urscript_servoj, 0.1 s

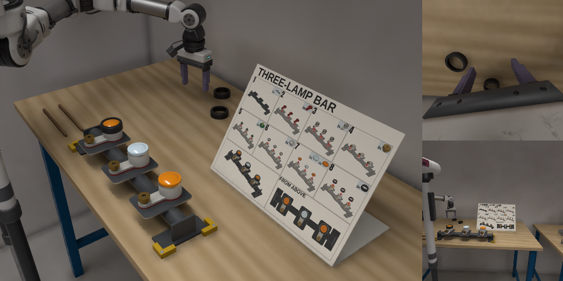R joints -41 96 97 97 85 82 110, 766 -65 76, 0 -1 -100, -25 97 0, 78. Torso joints 683. Base. Camera 15 -1166 711, 50 68 -54, 80 -60 -1
servoj([-0.7166, 1.6672, 1.6927, 1.6905, 1.4830, 1.4354, 1.9256])
rq_move(75)
set_torso([0.683])
set_base([0.000, 0.000, 0.0000])

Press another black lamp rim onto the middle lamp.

servoj([-0.6830, 1.6662, 1.6890, 1.6116, 1.4735, 1.4465, 1.9706])
